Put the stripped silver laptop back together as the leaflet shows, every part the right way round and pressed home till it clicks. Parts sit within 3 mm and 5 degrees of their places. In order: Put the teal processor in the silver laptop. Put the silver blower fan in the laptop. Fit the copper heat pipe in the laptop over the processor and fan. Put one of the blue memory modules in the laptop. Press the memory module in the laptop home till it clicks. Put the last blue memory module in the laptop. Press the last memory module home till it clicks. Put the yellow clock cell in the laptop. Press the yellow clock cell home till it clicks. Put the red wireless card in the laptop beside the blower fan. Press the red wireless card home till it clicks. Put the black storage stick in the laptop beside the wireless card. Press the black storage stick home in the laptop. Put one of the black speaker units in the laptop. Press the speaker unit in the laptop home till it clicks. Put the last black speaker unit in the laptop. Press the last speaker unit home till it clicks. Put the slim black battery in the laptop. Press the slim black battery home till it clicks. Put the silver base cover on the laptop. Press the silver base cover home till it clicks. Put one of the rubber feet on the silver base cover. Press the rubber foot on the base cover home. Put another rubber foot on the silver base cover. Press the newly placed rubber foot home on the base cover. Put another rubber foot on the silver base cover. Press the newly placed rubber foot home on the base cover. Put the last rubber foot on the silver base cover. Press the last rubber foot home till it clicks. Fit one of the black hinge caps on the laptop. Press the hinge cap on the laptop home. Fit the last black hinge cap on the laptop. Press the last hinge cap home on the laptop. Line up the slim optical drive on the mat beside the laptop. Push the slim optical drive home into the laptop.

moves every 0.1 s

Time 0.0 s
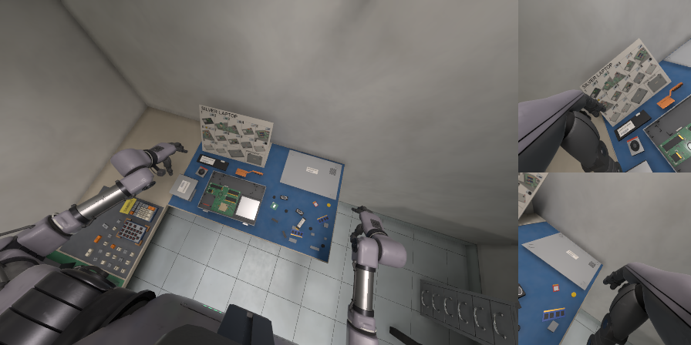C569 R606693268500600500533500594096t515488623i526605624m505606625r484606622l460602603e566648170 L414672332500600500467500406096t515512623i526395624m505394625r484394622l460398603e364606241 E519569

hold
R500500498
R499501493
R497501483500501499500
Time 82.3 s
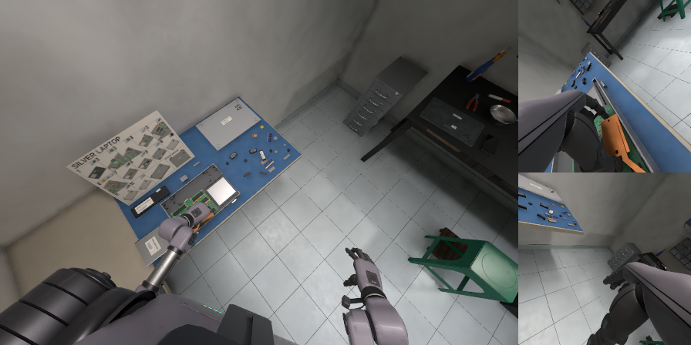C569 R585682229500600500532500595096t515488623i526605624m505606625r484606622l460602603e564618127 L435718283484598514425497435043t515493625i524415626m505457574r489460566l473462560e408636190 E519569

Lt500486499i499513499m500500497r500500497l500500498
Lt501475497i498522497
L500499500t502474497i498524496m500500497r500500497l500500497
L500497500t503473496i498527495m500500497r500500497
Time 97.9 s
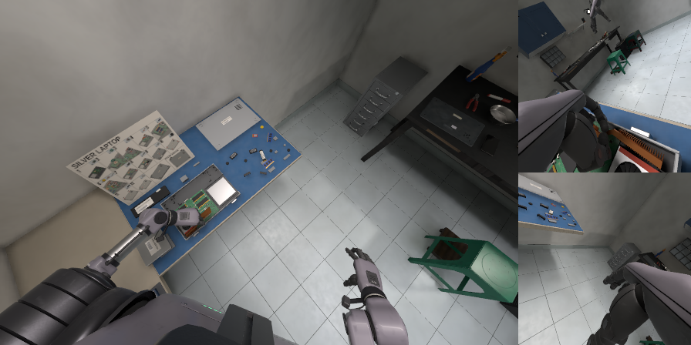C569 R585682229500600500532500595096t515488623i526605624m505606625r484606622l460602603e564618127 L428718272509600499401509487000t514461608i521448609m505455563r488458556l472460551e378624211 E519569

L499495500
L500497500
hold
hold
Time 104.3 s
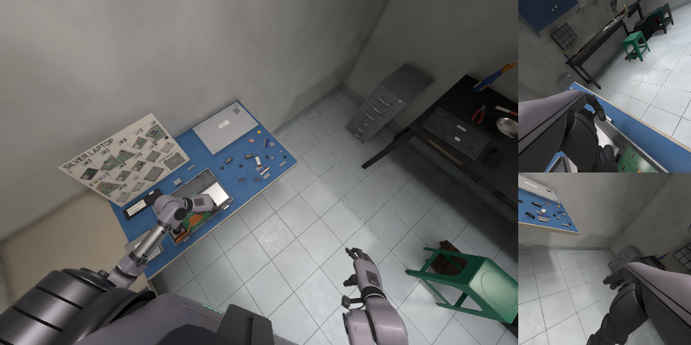C569 R583683225500600500532500595096t515488623i526605624m505606625r484606622l460602603e562619123 L440709281500600500404500471024t516481608i523426609m505457574r489460566l473463559e392637204 E519569

B550463524
B553460525
B556458526
B558457527
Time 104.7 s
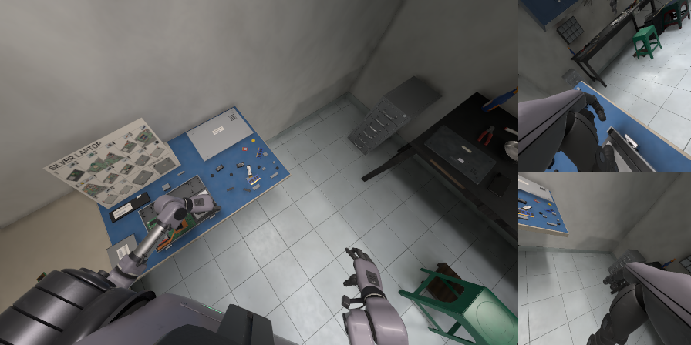C569 R585683230500600500531500595096t515488623i526605624m505606625r484606622l460602603e561619125 L442709286500600500404500470024t516481608i523426609m505457574r489460566l473463559e391637207 E519569

B558457527
B557458526
B553460525
L499500499 B549463524
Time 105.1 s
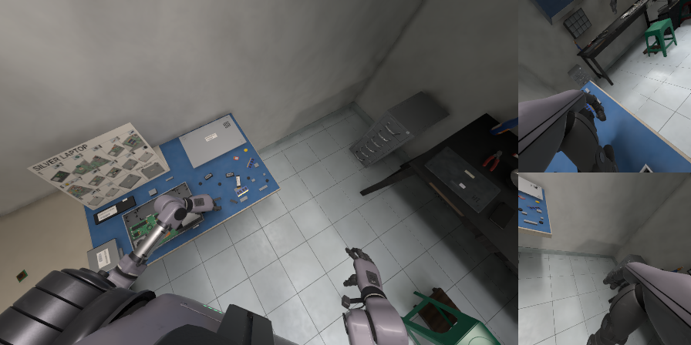C569 R584682228500600500532500595096t515488623i526605624m505606625r484606622l460602603e560618124 L442708285500600500404500471024t516481608i523426609m505457574r489460566l473463559e390636206 E519569

B546466522
B539471518
B533475515
B525480512
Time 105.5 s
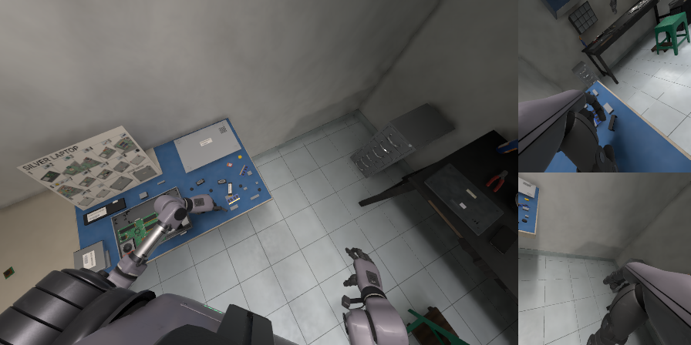C568 R583678228500600500531500595096t515488623i526605624m505606625r484606622l460602603e561614125 L440704284500600500404500471024t516481608i523426609m505457574r489460566l473463559e390632206 E519569

B518486509
B509493505
hold
hold
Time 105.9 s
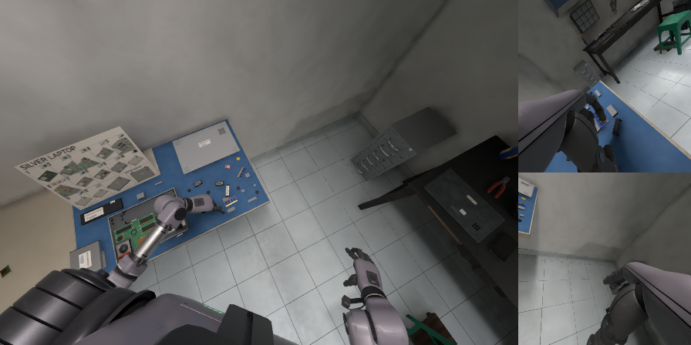C569 R584684227500600500532500595096t515488623i526605624m505606625r484606622l460602603e563620125 L441710283500600500404500471024t516481608i523426609m505457574r489460566l473463559e392638206 E519569

hold
hold
hold
hold
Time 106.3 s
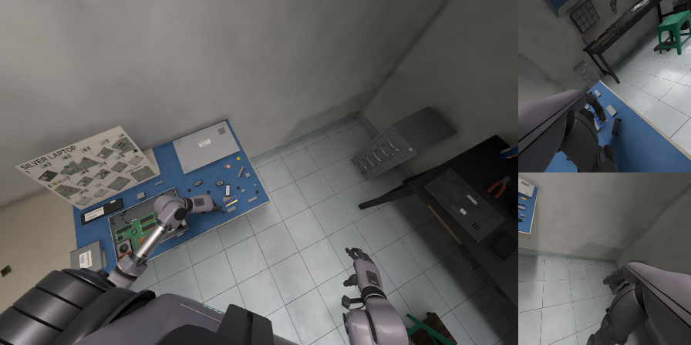C569 R584684227500600500532500595096t515488623i526605624m505606625r484606622l460602603e563620125 L441710284500600500404500471024t516481608i523426609m505457574r489460566l473463559e392638206 E519569

L505500503501506501500
L512501507503513502500
L519501512505521503500
L523501515505526504500
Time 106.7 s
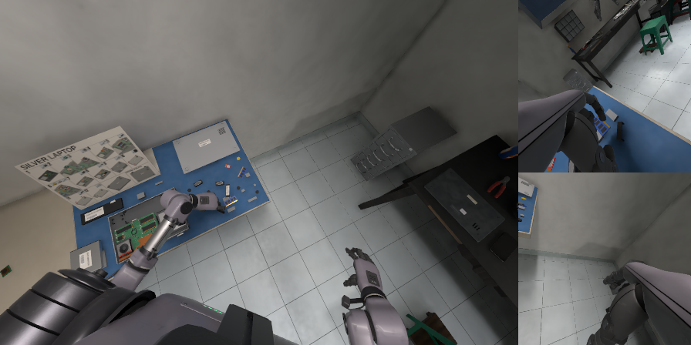C569 R584684227500600500532500595096t515488623i526605624m505606625r484606622l460602603e563620125 L445710286498600504401499487024t516481608i523426609m505457574r489460566l473463559e399642210 E519569

L525501517506530505500
L527501518506530506500
L528502518505531507500
L527502517504530508500
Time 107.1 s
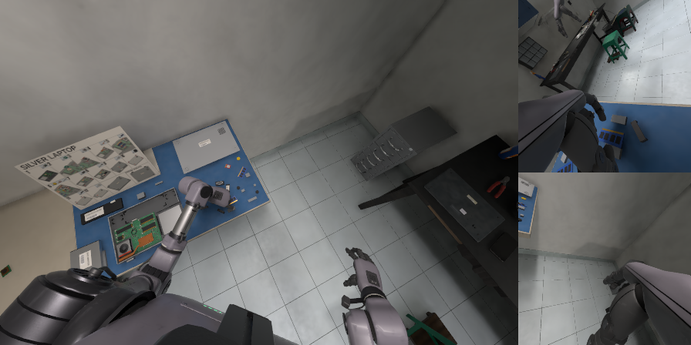C569 R584684227500600500532500595096t515488623i526605624m505606625r484606622l460602603e562620125 L457711295494599515407489535024t516481608i523426609m505457574r489460566l473463559e419651220 E519569

L525504516504529509500
L522506514504525509500
L517512510502518507500
L511516506501511504500
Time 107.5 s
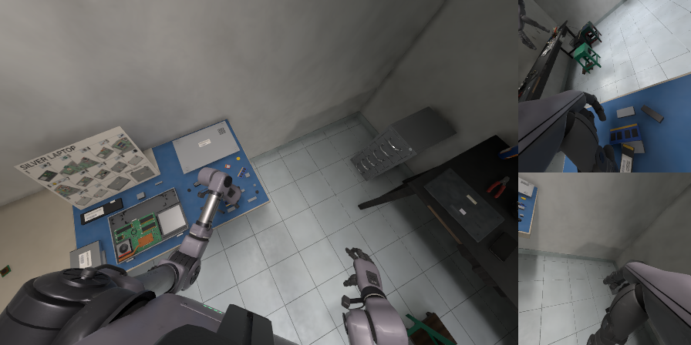C569 R584684227500600500532500595096t515488623i526605624m505606625r484606622l460602603e562620125 L465715300490597522424478561024t516481608i523426609m505457574r489460566l473463559e440653229 E519569

L504513503501506502500
L501505501501502501500
hold
hold
hold
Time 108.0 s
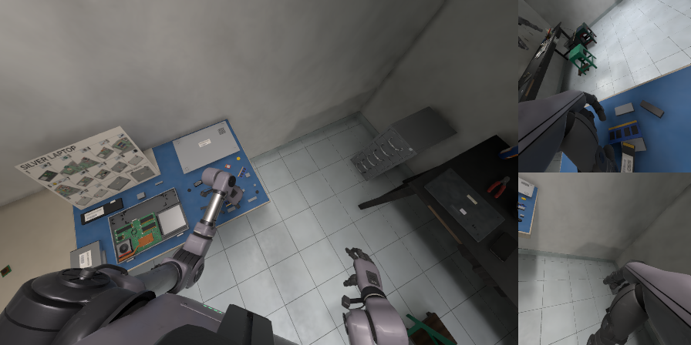C569 R584684227500600500532500595096t515488623i526605624m505606625r484606622l460602603e563620125 L466717301489597523426477564024t516481608i523426609m505457574r489460566l473463559e443653231 E519569

hold
L500505498498504500500
L501510497496509500500
L502513497495511499500
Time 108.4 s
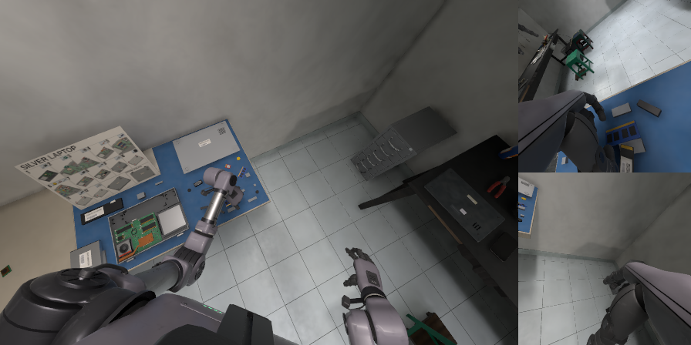C569 R584684227500600500532500595096t515488623i526605624m505606625r484606622l460602603e563620125 L466719300491597521430478569024t516481608i523426609m505457574r489460566l473463559e443653232 E519569

L503513497495510499500
L501515498496507499500
L500514500
L499512502
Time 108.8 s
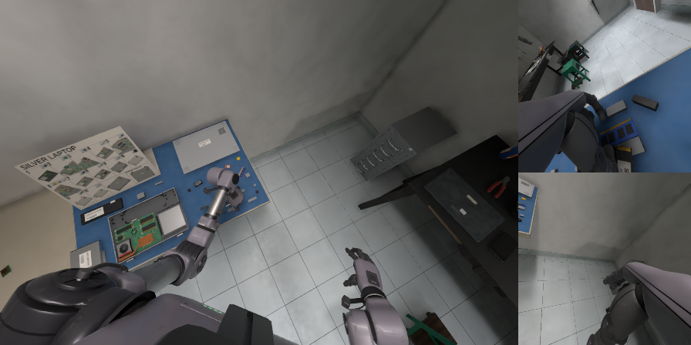C569 R584684227500600500532500595096t515488623i526605624m505606625r484606622l460602603e563620125 L467725299494598517438483576024t516481608i523426609m505457574r489460566l473463559e445652237 E519569

L499508502
L500504501
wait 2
Lt500496501i500503501
Lt500494501i500504501
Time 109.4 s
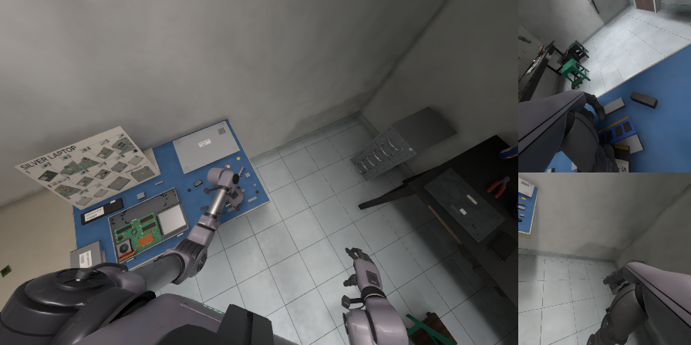C569 R584684227500600500532500595096t515488623i526605624m505606625r484606622l460602603e563620125 L467727299494598517437483576023t516480608i523427609m505457574r489460566l473463559e445652238 E519569

Lt500495500i500504501
Li500505500
Li500505500
Lt500499500i500505500
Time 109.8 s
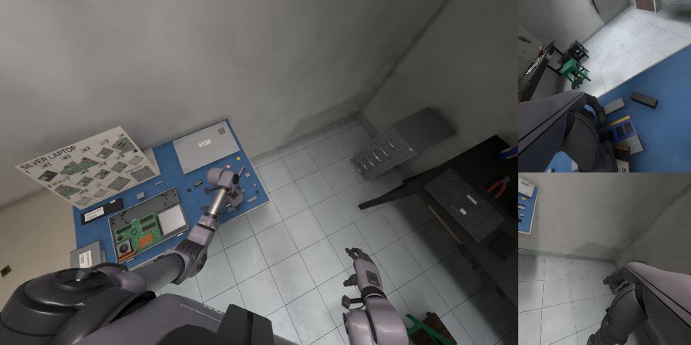C569 R584684227500600500532500595096t515488623i526605624m505606625r484606622l460602603e563620125 L467727299494598517437483576016t516475608i523432609m505457574r489460566l473463559e445652238 E519569

Lt500499500i500505500
Lt500498500i500505500
Lt500497500i500505500
Lt500497500i500499500
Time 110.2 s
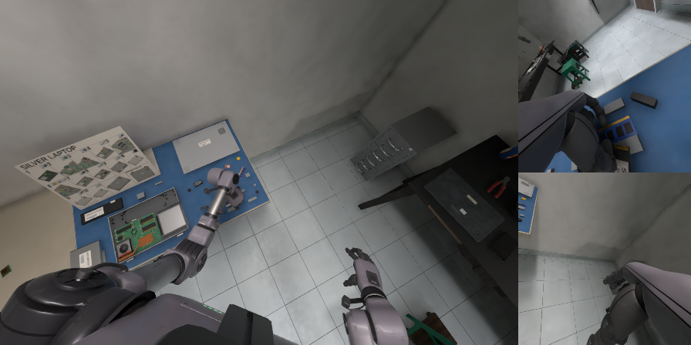C569 R584684227500600500532500595096t515488623i526605624m505606625r484606622l460602603e563620125 L467727299494598517437483576012t516473608i522436610m505457574r489460566l473463559e445652238 E519569

Lt500497500i500499500
Lt499497500
Lt500496500
hold
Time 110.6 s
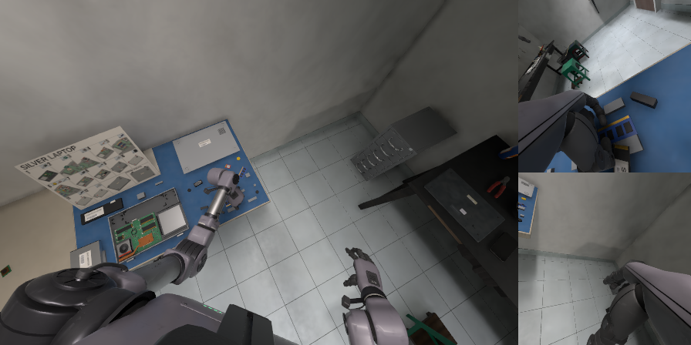C569 R584684227500600500532500595096t515488623i526605624m505606625r484606622l460602603e563620125 L467727299494598517437483576008t515469608i522436610m505457574r489460566l473463559e445652238 E519569

Lt500497500
Lt500497500
hold
Lt500498500
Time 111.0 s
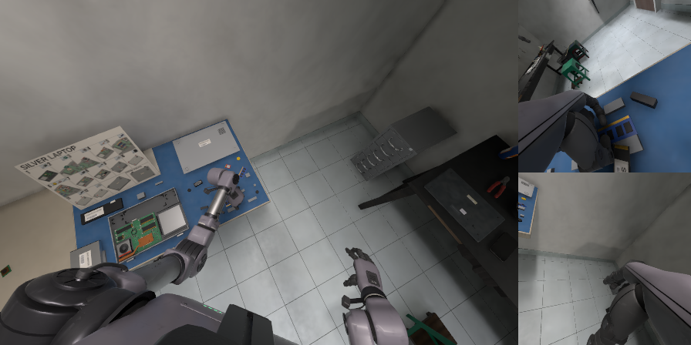C569 R584684227500600500532500595096t515488623i526605624m505606625r484606622l460602603e563620125 L467727299494598517437483576004t516465609i522436610m505457574r489460566l473463559e445652238 E519569

Lt500498500
Lt500498500
Lt500498500
Lt500497500
hold
Lt500498500
Lt500498500
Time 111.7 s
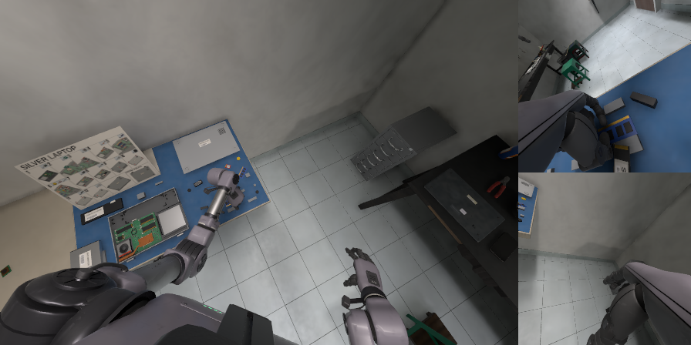C569 R584684227500600500532500595096t515488623i526605624m505606625r484606622l460602603e563620125 L467727299494598517437483576000t516461609i522436610m505457574r489460566l473463559e445652238 E519569

Lt500498500
Lt500497500
Lt500497500
Lt500500499
Lt500500499i500503499m500500499r500500499
Lt500498498i499505498m500500497r500500497l500500498
hold
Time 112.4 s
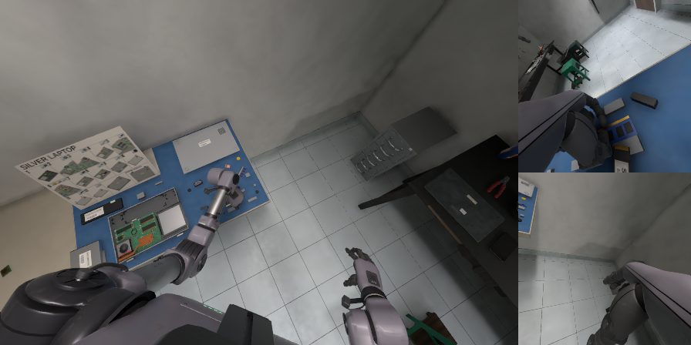C569 R584684227500600500532500595096t515488623i526605624m505606625r484606622l460602603e563620125 L467727299494598517437483576000t516458607i522437609m505457572r489460564l473463558e445652238 E519569

Lm500500497r500500497l500500497
Lm500500497r500500497
Lm500500497r500500497l500500498
Li500503499m500500497r500500497l500500498
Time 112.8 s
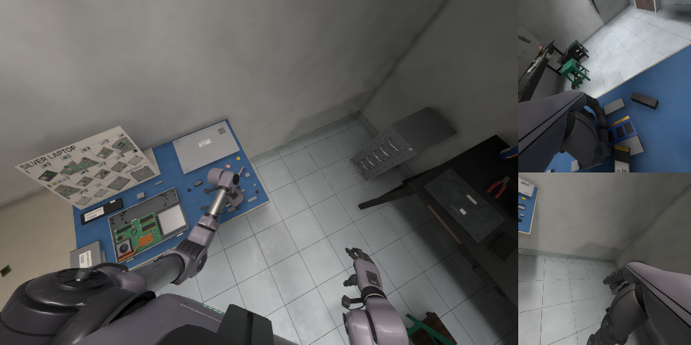C569 R584684227500600500532500595096t515488623i526605624m505606625r484606622l460602603e563620125 L467727299494598517437483576000t516457607i522438609m505457568r489460560l473463555e445652238 E519569

Lm500500497r500499498l500499498
Lr500499498l500499498
Li500504499m500499498r500499499
Lr500499499l500499499
Lt501499500m500499499r500499499l500499499
Ll500499499
Lt500499500
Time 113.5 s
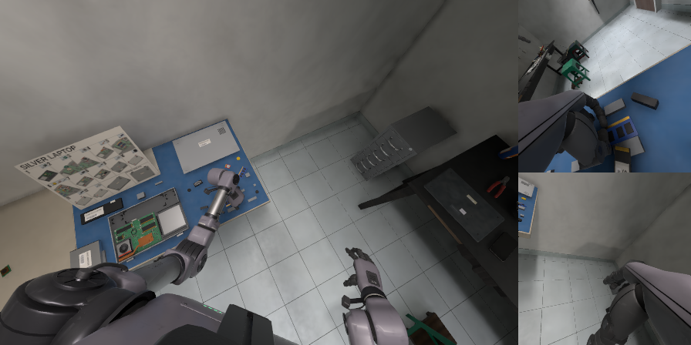C569 R584684227500600500532500595096t515488623i526605624m505606625r484606622l460602603e563620125 L467727299494598517437483576000t516455607i522439609m505455565r488458557l472461552e445652238 E519569

hold
hold
Li500504498
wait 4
L498498502
L499496501
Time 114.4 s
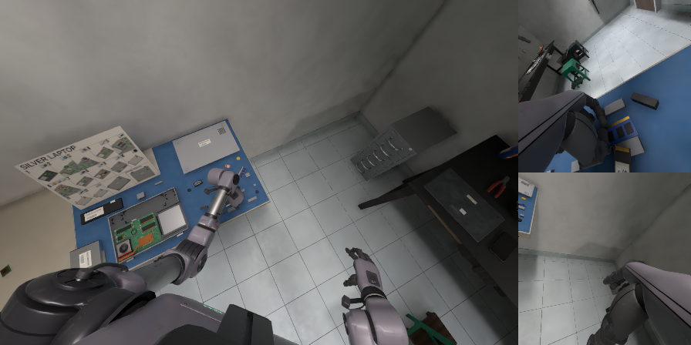C569 R584684227500600500532500595096t515488623i526605624m505606625r484606622l460602603e563620125 L467727299494598517437483576000t516455607i522439609m505455565r488458557l472461552e445652237 E519569

L499492501
L498488501
L498484501t500499500
L499482501
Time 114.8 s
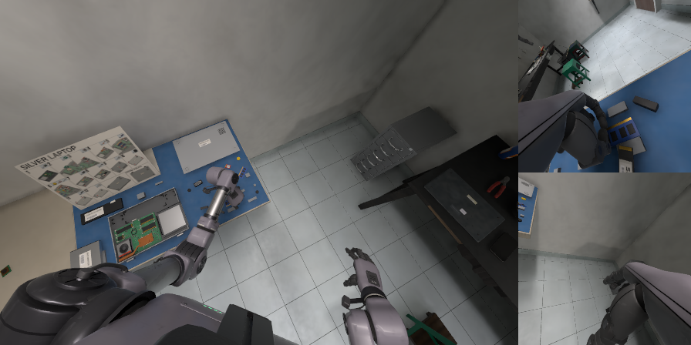C569 R584684227500600500532500595096t515488623i526605624m505606625r484606622l460602603e563620125 L467723299494598517437483576000t516455607i522442608m505455565r488458557l472461552e444652236 E519569

L501485500i500501500
Lt499502502i500499502m500501510r500502509l501502508
Li500502502
Li500503501
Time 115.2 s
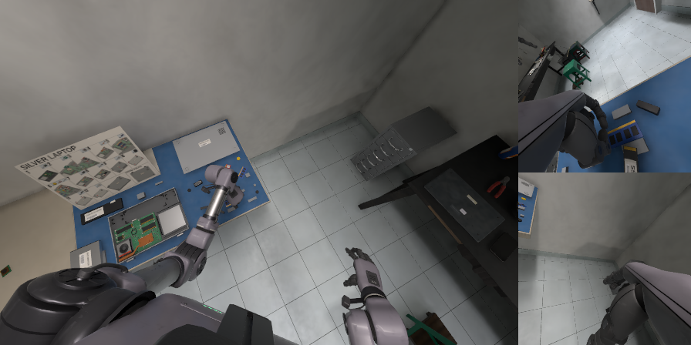C569 R584684227500600500532500595096t515488623i526605624m505606625r484606622l460602603e563620125 L467718299494598517437483576000t515456608i522442609m505457572r489460564l473463558e444652235 E519569

Li499505500
L500494502500499500500t500508500i500499500
L501484506500497499500t500511500i500494500
L504479516499490498500t500513501i501490500
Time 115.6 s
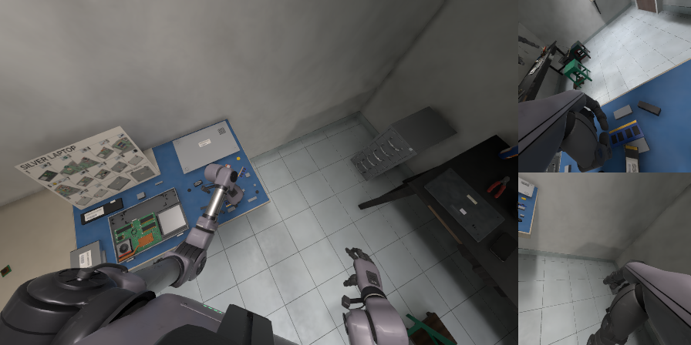C569 R584684227500600500532500595096t515488623i526605624m505606625r484606622l460602603e563620125 L467716300494598517436483575000t515463609i522443609m505456574r489460566l473463560e444652236 E519569

L507484529497482496500t500512500i501489500
L510492540496475494500t500512501i501489500
L512497548496470494500t500510501i501491500
L513499551496468494500
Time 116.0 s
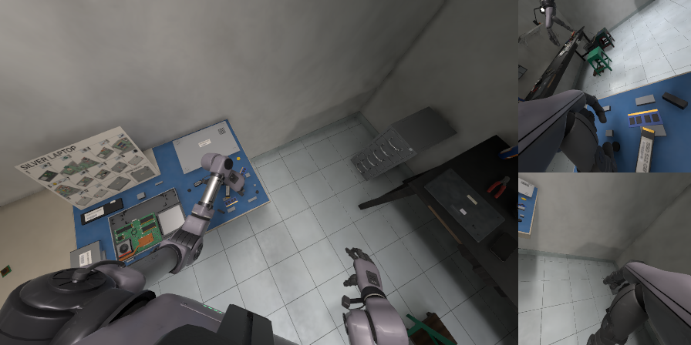C569 R584684227500600500532500595096t515488623i526605624m505606625r484606622l460602603e563620125 L471711314496599511415491551020t515478610i523429610m505456574r489460566l473463560e441650247 E519569

L514500553495466494500t500503499
L513501552495467494500
L512502548496469496500
L510507539497474497500
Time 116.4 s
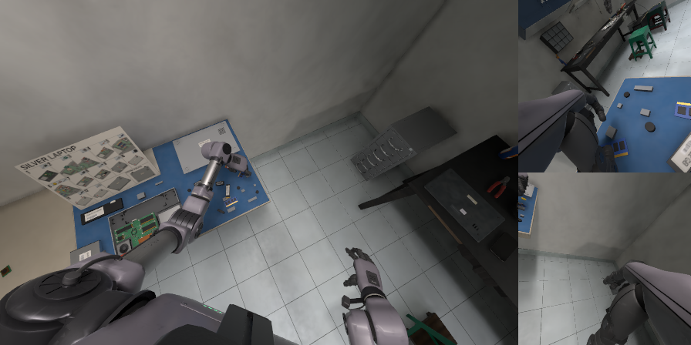C569 R584684227500600500532500595096t515488623i526605624m505606625r484606622l460602603e563620125 L476712335500600502400500508024t515481609i523427610m505456574r489460566l473463560e441645263 E519569

L507515526498482498500
L503517514499490499500
hold
hold
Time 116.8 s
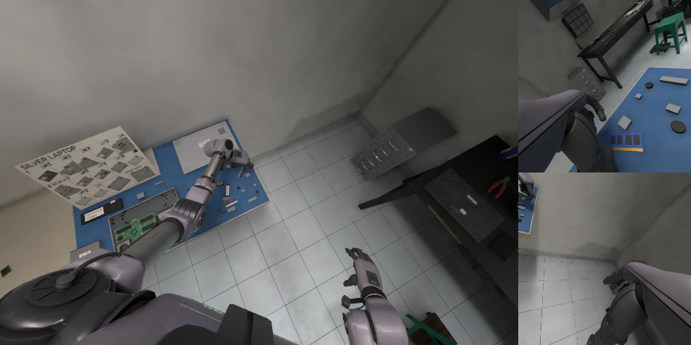C569 R584684227500600500532500595096t515488623i526605624m505606625r484606622l460602603e563620125 L478717342502600499400501491024t515481609i523427610m505456574r489460566l473463560e443642269 E519569

hold
L501512500501500500500
L501522501
L501525500
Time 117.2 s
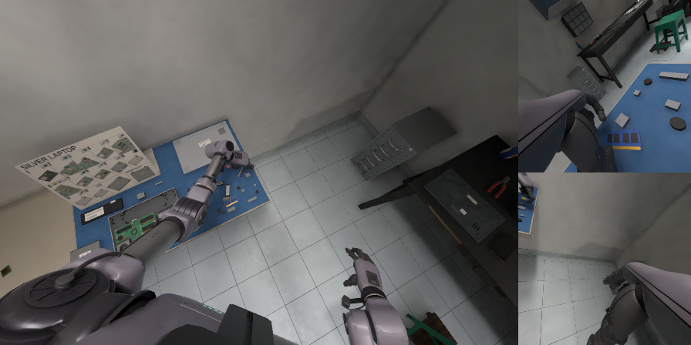C569 R584684227500600500532500595096t515488623i526605624m505606625r484606622l460602603e563620125 L478721342502600500400502491024t515481609i523427610m505456574r489460566l473463560e444640271 E519569

L501520501
L500515500
L500510500
hold
